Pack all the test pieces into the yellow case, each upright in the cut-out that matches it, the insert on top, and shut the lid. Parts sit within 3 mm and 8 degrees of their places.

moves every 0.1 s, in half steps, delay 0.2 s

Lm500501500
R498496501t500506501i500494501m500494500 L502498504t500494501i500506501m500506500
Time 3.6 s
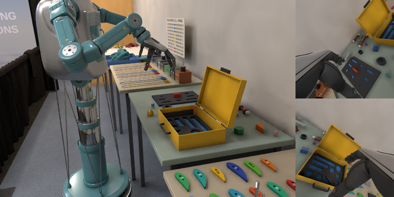C520 R506561522500600500600500493096t515488623i521606624m504606625e422541492 L497564629500600500400500507096t515512623i521394624m504394625e471522704

R497490499t500511501i500489501m500488500 L502494510t500489501i500511501m500512500
R495476498500502500500t500511501i500488501m500488500 L505486522t500488501i500512501m500512500
R491462499t500512500i500488500m500488500 L506480534500502500500t500487500i500512500m500512500
R485446500t500512500i500489500m500488500 L508472551t500488500i500511500m500512500
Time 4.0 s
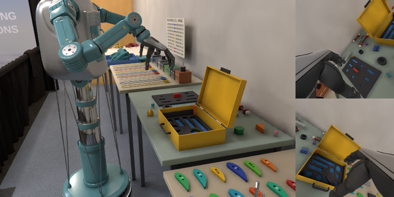C520 R506560521500600500600500493086t515496624i521596626m504598625e422541492 L497563630500600500400500507086t515504624i521403626m504403625e471522705

R480432499t500512500i500489500m500488500 L510466565500502500500t500488500i500511500m500512500
R480422498500498500500t500504500i500499500m500499500 L513458579t500495500i500502500m500501500
R480422498t501515499i500491499m500496499 L515452589t500484498i500509499m500504499
R480430499500498500500t500503500i500496500m500496500e516464487 L517448595t500497500i500503500m500504500
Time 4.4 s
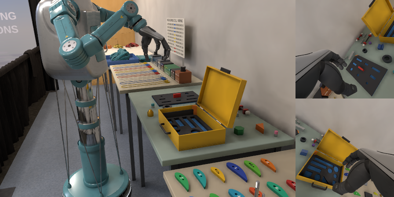C520 R502548521500600500600500493058t515510624i521583626m504583625e424537490 L499556642500600500400500508058t515489624i521417626m504417625e466517715

R482442499t500502500i500497500e508458482 L516446597501500502500t500492499i500507499
R487458499t500508499i500494500m500496500e503460481 L518444596t500504500i500499500
R492474497t500499500i500501500m500499500e501470487 L517446595t500504500
R497486499e499482492 L519450589
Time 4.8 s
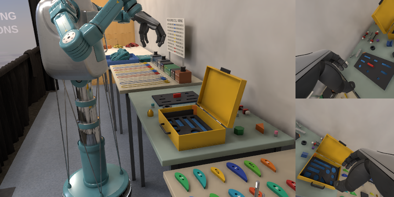C520 R498534521501600500600499494049t515516624i521579626m504580625e427529487 L502545662500600500400500509045t515481624i521423625m504420625e453508730

L518456581
Ri500501500 L516464569500498500500
L512472556500496500500
L508480540499496498500
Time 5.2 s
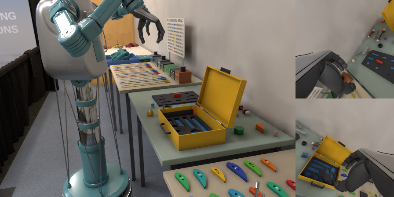C520 R498531521500600500600500494049t515516624i521579625m504579625e427525485 L506536678500600500400500509050t515486624i521421625m504421625e439502739

L504488526
L501494513500498500500
hold
hold
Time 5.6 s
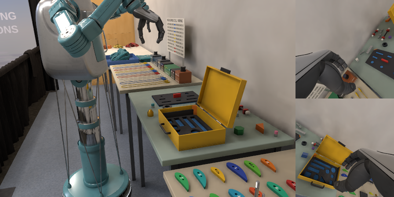C520 R498531521500600500600500494049t515515624i521579625m504579625e427525485 L507531688500600500400500506050t515486624i521421625m504421625e434500741

L502500499
R500504500 L500502500
R500510500e499508498 L501510502e500510500
R499520498e501516497 L500520500e502524499
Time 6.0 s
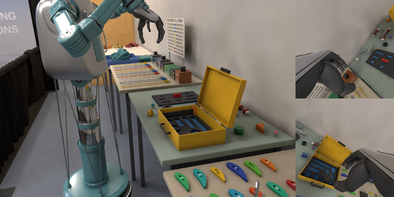C520 R498531521500600500600500494049t515515624i521579625m504579625e427525485 L508531688500600500400500506050t515486624i521421625m504421625e434500741

R500530500e503526497 L502530499e504538500
R502536499e503534497 L502538499e504546500
R502544499e501540497 L500546500e503550501
R500552500e496542495 L500554500e501550502
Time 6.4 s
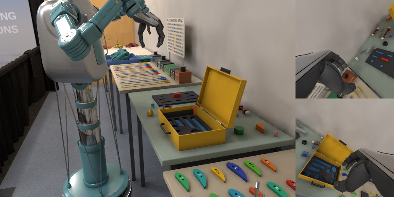C520 R498536521500600500600500494049t515515624i521579625m504579625e427529484 L508536688500600500400500506050t515486624i521421625m504421625e434504741

R500554500501500502500e496544495 L500554500e501550502
R500548500e500542496 L500548500e503548501
R500546500e500542496 L500546500e503546501
R500546500e500542496 L500546500e503546501
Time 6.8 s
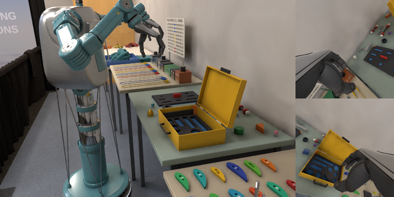C520 R498547521500600500600501494049t515515624i521579625m504579625e427538483 L508547688500600500400500506050t515486624i521421625m504421625e434515741

R500546500e500542496 L500544500e503544501
R500542500e503540497 L500542500e504544500
R500542500e502540495 L501542502e504542500
R502544499e502540495 L501546502e503544501
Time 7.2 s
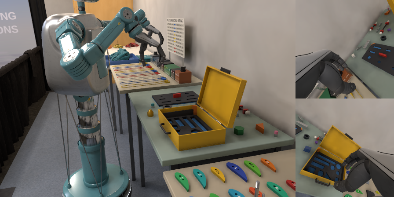C520 R498557521499600500600501494049t515515624i521579625m504579625e427546482 L508557688500600500400500506050t515486624i521421625m504421625e435524742

R502546499e502540495 L500546500e504544500
R501546502e502542495 L499546498e504544500
R501542502e502540495 L500542500e504542500
R500542500e500538496 L500542500501500502500e503540501
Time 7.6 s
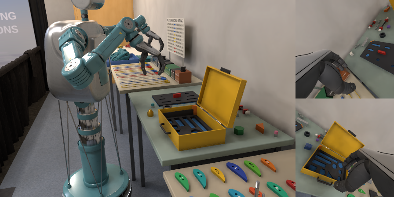C520 R498567520499600500600501494049t515515624i521579625m504579625e427555481 L508567688500600500400500506050t515486624i521421625m504421625e435534742

R499540498e500534494 L500540500e503536501
R500542500e501536493 L500540500e503538501
R500544500e502538495 L502544499e501540502
R500542500e500536494 L500544500e499536503
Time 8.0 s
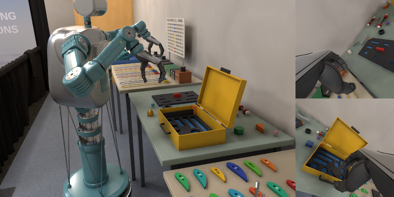C520 R498575521499600500600501494049t515515624i521579625m504579625e427563480 L508575688499600500400499506050t515486624i521421625m504421625e436542743

R500538500e501534493 L500538500e499534503
R500540500e501534493 L500538500e499534503
R500540500e500534494 L500540500e499534503
R498538501e499530492 L500538500e497532503
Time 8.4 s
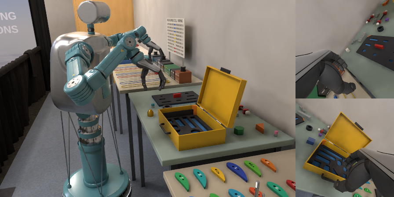C520 R498584521499600500600501494049t515515624i521579625m504579625e428571479 L508584688499600500400499506050t515486624i521421625m504421625e436550743

R498536501e499528492 L498536501e499532503
R500532500e501526491 L500530500499500498500e499530503
R500524500500500500500e501518493 L499524498e498524501
R497512499e498506494 L498514501e498512501
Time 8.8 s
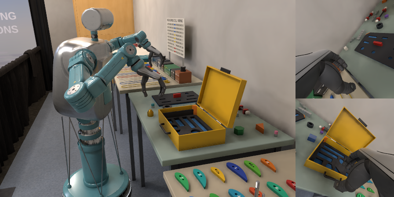C520 R498592521499600500600501494049t515515624i521579625m504579625e427577477 L508592688499600500400499506050t515486624i521421625m504421625e436557743

Re497498497 L498504501
hold
hold
R502502499500500500500
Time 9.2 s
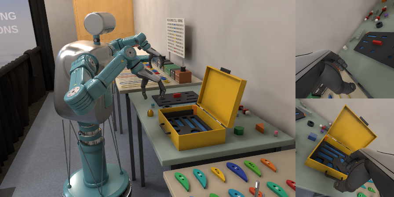C520 R498594521500600500600500494049t515515624i521579625m504579625e427579476 L508594688500600500400500506050t515486624i521421625m504421625e435560744

hold
hold
B506498503
B520495510
B533492516
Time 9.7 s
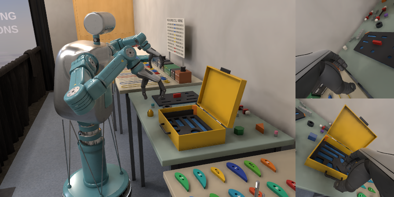C520 R498594521500600500600500494049t515515624i521579625m504579625e427579476 L508594688500600500400500506050t515486624i521421625m504421625e435560744

B539491519
B535492517
B522495511
hold
